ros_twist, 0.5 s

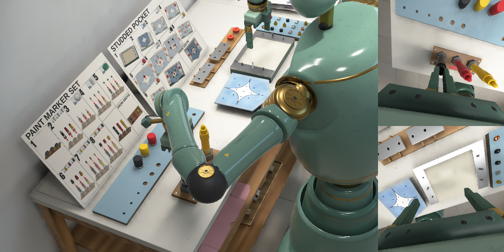R 466 -242 143, 0 0 -100, 0 -100 0, 110. L 356 381 154, 0 0 -100, 17 -99 0, 11. Base. Camera -441 1212 1379, 48 -54 -69, -81 -58 -11

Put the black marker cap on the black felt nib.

right_twist: {linear: {x: 0.000, y: 0.000, z: 0.000}, angular: {x: 0.00, y: 0.00, z: 0.00}}
right_gripper: {position: 0.110}
left_twist: {linear: {x: 0.000, y: 0.001, z: 0.007}, angular: {x: 0.00, y: -0.01, z: 0.00}}
left_gripper: {position: 0.039}
cmd_vel: {linear: {x: 0.000, y: 0.000}, angular: {z: 0.000}}
